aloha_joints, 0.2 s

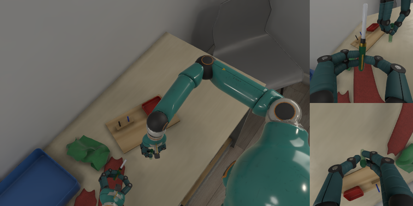R joints 110 43 -72 104 -94 85 -133, 469 6 863, 8 9 -99, 78 62 12, 3, tips 0 -10 146, 12 9 147, -12 11 147. L joints 39 41 5 110 -91 64 -155, 539 153 891, 41 -85 -34, -88 -27 -40, 7, tips 0 13 128, 12 -11 130, -12 -11 130. Torso joints 389. Base. Camera 182 417 2010, 29 -46 -84, -88 -48 -4
[0.679, 0.723, 0.083, 1.928, -1.580, 1.121, -2.712, 0.06, 0.000, 0.013, 0.128, 0.012, -0.011, 0.130, -0.012, -0.011, 0.130, 1.913, 0.743, -1.263, 1.824, -1.633, 1.482, -2.316, 0.02, 0.000, -0.010, 0.146, 0.012, 0.009, 0.147, -0.012, 0.011, 0.147, 0.389, 0.000, 0.000, 0.000]

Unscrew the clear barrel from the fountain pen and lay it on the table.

[0.676, 0.721, 0.081, 1.925, -1.580, 1.120, -2.716, 0.00, 0.000, 0.001, 0.120, 0.012, -0.001, 0.124, -0.012, -0.002, 0.126, 1.898, 0.693, -1.324, 1.741, -1.616, 1.498, -2.276, 0.00, 0.000, -0.004, 0.144, 0.012, 0.004, 0.144, -0.012, 0.006, 0.145, 0.391, 0.000, 0.000, 0.000]
